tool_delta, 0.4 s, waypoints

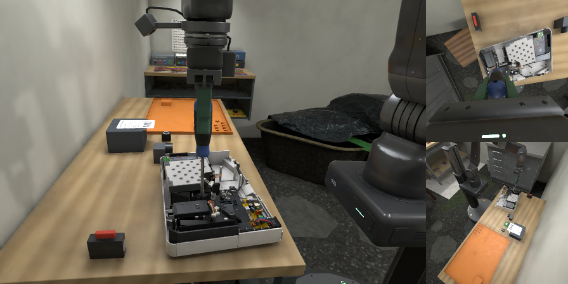R -9 146 404, 1 100 1, -1 -1 100, 32. Camera 379, 2 41 91, 100 -5 0

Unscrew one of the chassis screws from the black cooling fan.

R499501500500500601491
